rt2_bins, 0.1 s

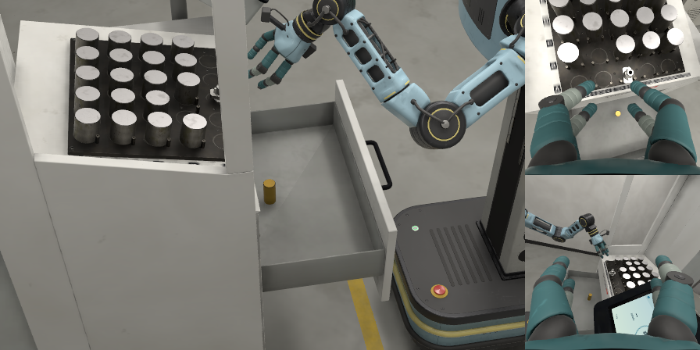R 518 -314 616, 25 97 -7, 92 -21 33, 112, tips 19 -66 131, 19 66 131, -19 66 131, -19 -66 131. L 623 121 438, 67 -18 -72, -23 -97 4, 46, tips 19 31 131, 19 -31 131, -19 -31 131, -19 31 131. Camera 791 1506 1484, -9 -71 -70, -99 15 -3

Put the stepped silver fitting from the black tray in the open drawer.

0 128 128 128 128 128 128 0 128 128 128 128 128 128 128 128 128 128 128 128 135 117 123 130 134 134 150 128 128 128 128 128 128 128 128 128 128 128 128
